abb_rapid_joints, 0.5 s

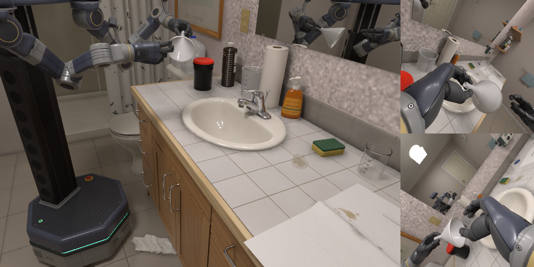R joints -76 47 74 109 29 -68 26, 499 100 1114, 9 100 0, 100 -9 0, 34, tips 15 22 125, 24 71 125, 6 72 125, -10 40 66, -22 39 59. L joints 79 44 -38 103 88 -76 42, 480 332 1112, 35 -87 -34, -93 -37 -1, 6, tips 15 -36 124, 25 -59 126, 6 -55 125, -10 -43 56, -22 -41 51. Torso joints 553. Camera 967 -859 1324, -27 83 -49, 94 33 3
T_ROB_R: MoveAbsJ [-75.5,47.0,74.4,109.3,29.4,-68.5,26.1], vmax, fine, tool0;
T_ROB_R: g_MoveTo 34.1;
T_ROB_R: Set_thumb [14.6,22.1,124.6];
T_ROB_R: Set_index [23.5,70.9,125.3];
T_ROB_R: Set_middle [6.0,71.7,125.4];
T_ROB_R: Set_ring [-9.7,40.1,66.1];
T_ROB_R: Set_little [-21.7,39.0,59.3];
T_ROB_L: MoveAbsJ [78.8,44.3,-37.6,103.2,87.9,-76.3,42.1], vmax, fine, tool0;
T_ROB_L: g_MoveTo 5.9;
T_ROB_L: Set_thumb [14.6,-36.0,124.0];
T_ROB_L: Set_index [24.6,-59.4,125.6];
T_ROB_L: Set_middle [5.7,-54.5,125.0];
T_ROB_L: Set_ring [-10.0,-43.2,55.8];
T_ROB_L: Set_little [-21.7,-41.4,50.8];
Set_torso [553.3];

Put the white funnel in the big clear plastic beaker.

T_ROB_R: MoveAbsJ [-75.9,46.2,75.1,108.7,30.5,-67.6,25.3], vmax, fine, tool0;
T_ROB_R: g_MoveTo 34.4;
T_ROB_R: Set_thumb [14.7,22.0,124.6];
T_ROB_R: Set_index [23.4,71.0,125.3];
T_ROB_R: Set_middle [6.0,71.8,125.4];
T_ROB_R: Set_ring [-9.8,40.1,66.2];
T_ROB_R: Set_little [-21.3,39.0,59.8];
T_ROB_L: MoveAbsJ [79.1,43.2,-38.2,103.0,87.6,-76.0,40.9], vmax, fine, tool0;
T_ROB_L: g_MoveTo 0.0;
T_ROB_L: Set_thumb [17.1,-50.7,119.0];
T_ROB_L: Set_index [21.7,-47.5,120.7];
T_ROB_L: Set_middle [5.6,-51.0,123.5];
T_ROB_L: Set_ring [-10.2,-43.5,55.6];
T_ROB_L: Set_little [-21.1,-40.9,51.0];
Set_torso [579.4];
